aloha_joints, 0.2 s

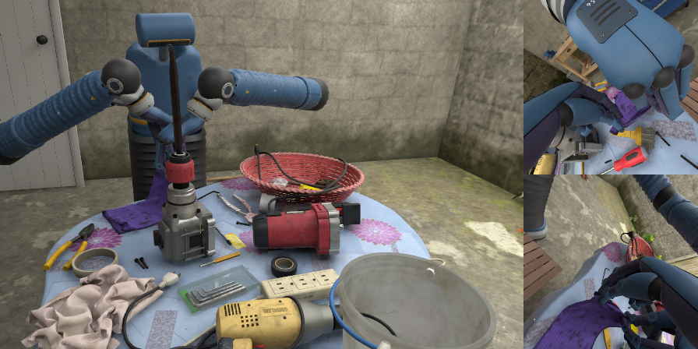R joints 98 29 -56 94 101 -92 -50, 784 -52 843, 16 -3 -99, -36 93 -9, 0, tips 14 35 143, 24 47 141, 6 47 141, -9 36 58. L joints 117 27 -85 84 106 -63 -13, 863 -22 844, -3 -1 -100, -35 94 0, 2, tips 14 -32 144, 23 -49 142, 6 -49 141, -9 -36 58. Torso joints 101. Camera 1753 -84 1203, -88 28 -38, 28 96 4
[2.048, 0.478, -1.480, 1.458, 1.841, -1.106, -0.234, 0.02, 0.014, -0.032, 0.144, 0.023, -0.049, 0.142, 0.006, -0.049, 0.141, -0.009, -0.036, 0.058, 1.717, 0.512, -0.970, 1.637, 1.760, -1.612, -0.865, 0.00, 0.014, 0.035, 0.143, 0.024, 0.047, 0.141, 0.006, 0.047, 0.141, -0.009, 0.036, 0.058, 0.101]

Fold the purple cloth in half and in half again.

[2.053, 0.421, -1.493, 1.403, 1.842, -1.097, -0.235, 0.00, 0.016, -0.055, 0.141, 0.022, -0.040, 0.138, 0.005, -0.041, 0.137, -0.009, -0.036, 0.058, 1.711, 0.540, -0.958, 1.617, 1.771, -1.629, -0.908, 0.00, 0.016, 0.057, 0.140, 0.022, 0.039, 0.137, 0.005, 0.039, 0.138, -0.009, 0.035, 0.058, 0.102]
